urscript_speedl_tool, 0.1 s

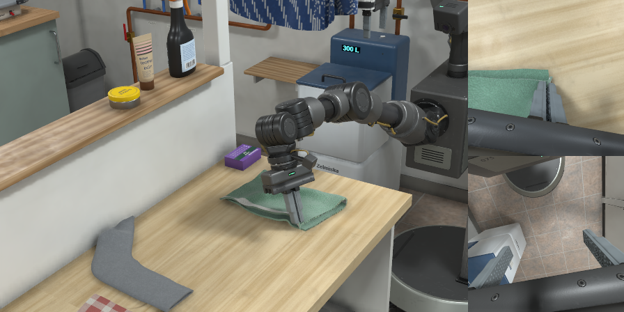R 425 673 2235, 0 100 0, -57 0 -82, 110. L 108 857 1401, 19 94 -29, -87 3 -49, 3. Camera 879, -2 44 90, 100 4 0

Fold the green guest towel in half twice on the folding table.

speedl(in_tool([0.000, 0.000, 0.000, 0.00, 0.00, 0.00]), a=5) # right
rq_move(0) # right
speedl(in_tool([0.000, 0.000, 0.000, 0.00, 0.00, 0.00]), a=5) # left
rq_move(252) # left
